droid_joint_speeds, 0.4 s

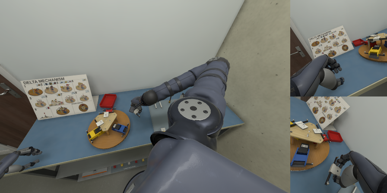R joints 76 95 -109 141 25 -58 83, 360 -357 132, 0 0 -100, 97 -24 0, 25, tips 15 27 124, 24 66 125, 6 67 125, -10 42 56, -22 42 51. L joints 36 31 -31 73 90 -56 -39, 612 143 101, -1 -47 -88, -68 65 -34, 20, tips 15 -30 124, 21 -64 126, 4 -64 125, -12 -65 122, -27 -67 110. Torso joints 799. Base. Head -55 46. Camera 96 -67 662, 40 -57 -72, -82 -57 0

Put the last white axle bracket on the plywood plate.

[-0.01, -0.07, 0.14, -0.10, 0.35, 0.41, -0.76, 0.89, 0.000, 0.000, 0.000, 0.000, 0.000, 0.000, 0.000, 0.000, 0.000, 0.000, 0.000, 0.000, 0.000, 0.000, 0.000, 0.00, 0.00, 0.00, 0.00, 0.00, 0.00, 0.00, 0.80, 0.000, 0.000, 0.000, 0.000, 0.000, 0.000, 0.000, 0.000, 0.000, 0.000, 0.000, 0.000, 0.000, 0.000, 0.000, 0.000, 0.000, 0.000, 0.000, 0.00, 0.00]
